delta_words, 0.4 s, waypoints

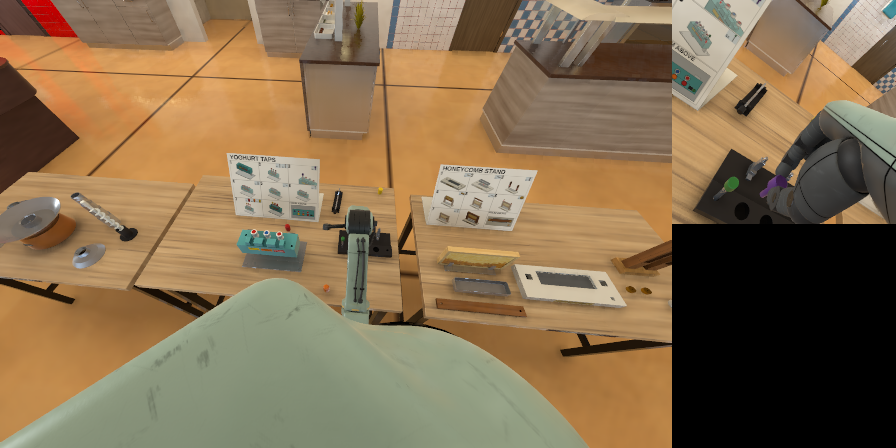R 67 734 483, 1 100 0, 15 -1 99, 2, tips 19 42 148, 22 74 150, 8 52 80, -14 49 71. Base. Head 53 55. Camera 902, 0 82 57, 100 0 0

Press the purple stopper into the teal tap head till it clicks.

R left 97 up 33 away 2 tipaway 0 close 1t502512496i502489497m500501496r500501496 B500500500 E499500
